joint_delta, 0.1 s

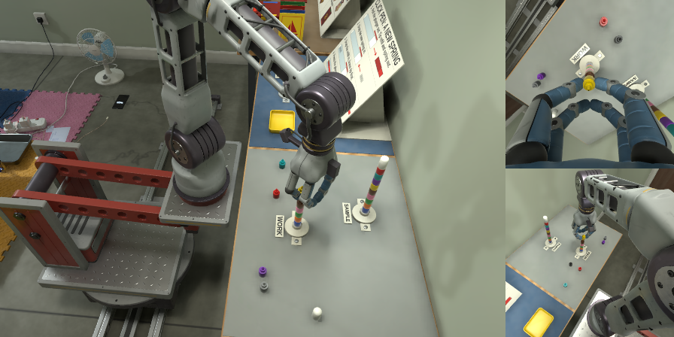R joints 36 -4 116 0 68 -86, 619 -220 147, 0 1 -100, 65 76 1, 12, tips 18 -15 146, 18 14 146, -18 6 143, -18 -6 143. Torso joints 180. Camera 545 -725 771, -6 67 -74, 100 9 0

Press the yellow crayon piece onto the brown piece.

R499500501499499501488t500508497i500488495m500495498r500505498
